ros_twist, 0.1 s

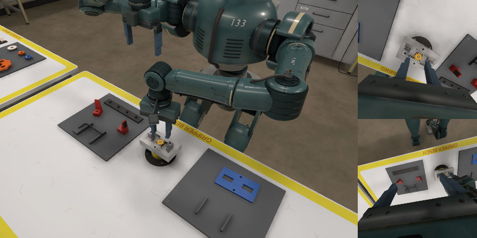R 313 -162 1109, 0 0 -100, 0 100 0, 110. L 427 -2 910, 0 0 -100, 27 -96 0, 39. Base. Camera 825 345 1459, -60 -42 -68, -59 80 3

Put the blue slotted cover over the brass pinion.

right_twist: {linear: {x: 0.000, y: 0.000, z: 0.000}, angular: {x: 0.00, y: 0.00, z: 0.00}}
right_gripper: {position: 0.110}
left_twist: {linear: {x: -0.009, y: 0.074, z: -0.002}, angular: {x: 0.00, y: 0.00, z: 0.45}}
left_gripper: {position: 0.074}
cmd_vel: {linear: {x: 0.000, y: 0.000}, angular: {z: 0.00}}
